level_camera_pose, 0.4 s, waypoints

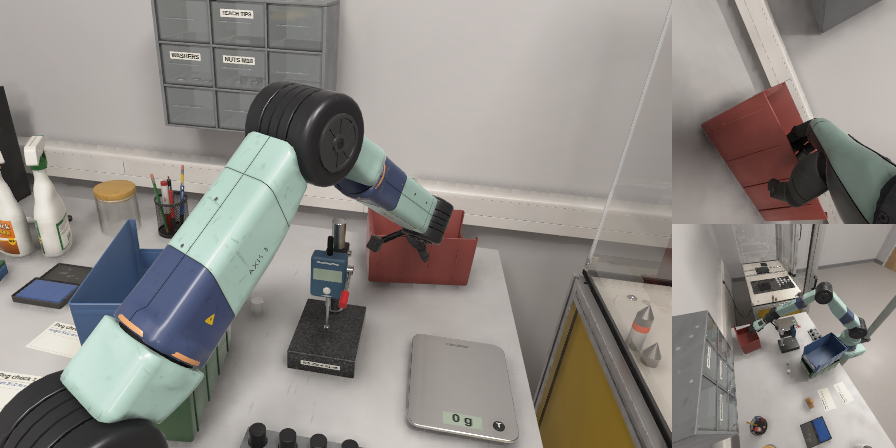R 206 533 941, 35 87 35, -25 -27 93, 40, tips 15 19 124, 21 74 125, 4 73 125, -12 74 122, -28 75 109. Camera 632, 2 46 89, 100 -4 0
R552633485535587535475473593040t500500500i500500500m500500500r500500500l500500500

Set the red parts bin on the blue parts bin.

R552637485536587534474474593029t500505500i500498500m500499500r500499500l500499500
